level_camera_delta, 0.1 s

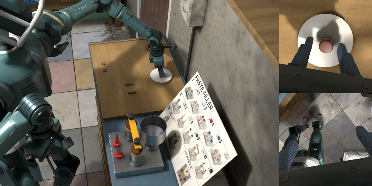R -227 838 567, 0 100 0, -30 0 -95, 110. L 146 1183 1338, 20 98 1, 1 1 -100, 46. Base. Camera 1227, 2 71 71, 100 -3 0

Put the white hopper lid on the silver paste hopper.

R500500500 L500500500500500500460
